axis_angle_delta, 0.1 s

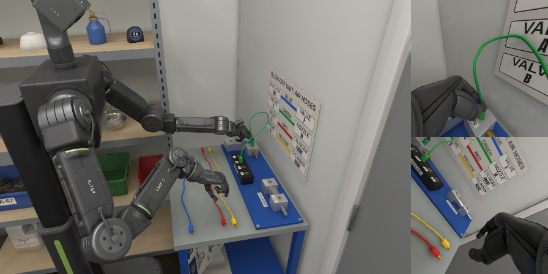R 463 -224 142, 24 -25 -94, 97 0 25, 13, tips 12 21 105, 13 57 105, 5 37 62, -8 34 55, -18 33 50. L 730 177 89, 66 -29 -69, -40 -92 0, 0, tips 15 -36 103, 14 -43 104, 5 -37 56, -8 -34 51, -18 -33 45. Base. Camera 276 -891 767, 18 85 -50, 97 -22 -3

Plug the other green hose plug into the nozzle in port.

right position: 0.1 0.0 0.0; rotation: -0.44 0.90 -0.06 0.1; gripper: 1.3; thumb: 0.0 0.0 0.0; index: 0.0 0.0 0.0; middle: 0.0 0.0 0.0; little: 0.0 0.0 0.0
left position: 0.0 0.3 -1.4; rotation: 0.08 0.97 0.21 0.8; thumb: 0.2 -2.6 -1.5; index: 0.6 2.5 -1.6; middle: 0.0 0.0 -0.2; ring: 0.0 0.0 -0.1; little: 0.0 -0.1 -0.2
base: 0.0 0.0 0.0
